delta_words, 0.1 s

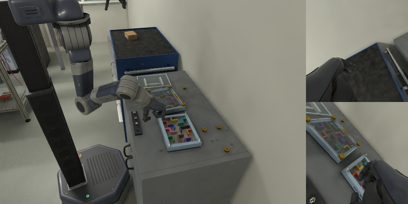R 4 571 641, 1 100 0, 85 0 53, 16, tips 17 25 107, 17 68 108, 6 43 75, -10 40 66, -21 39 60. L -233 260 1325, 0 100 0, -90 0 -45, 96, tips 15 12 123, 21 -106 124, 4 -106 125, -13 -107 122, -28 -104 102. Base. Camera 643, 0 60 80, 100 0 0

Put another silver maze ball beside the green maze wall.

R left 31 up 1 away 10 cw 8 tipleft 1 open 1t500497500i500498500m500500499r500501500l500500499 L right 0 tipaway 0 B500500500
